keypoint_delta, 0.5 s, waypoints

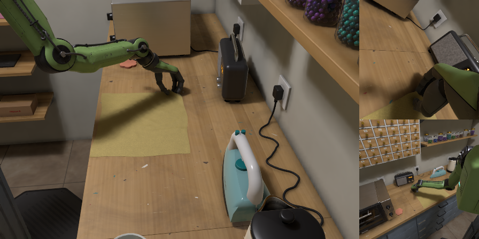R -40 677 1097, 16 96 -21, 81 -1 58, 15, tips 16 37 121, 21 65 124, 4 69 124, -12 68 122. Camera 692, 0 59 80, 100 0 0

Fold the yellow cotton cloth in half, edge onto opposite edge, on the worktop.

R494501496509500506491500493t500506500i500494500m500493500r500493500
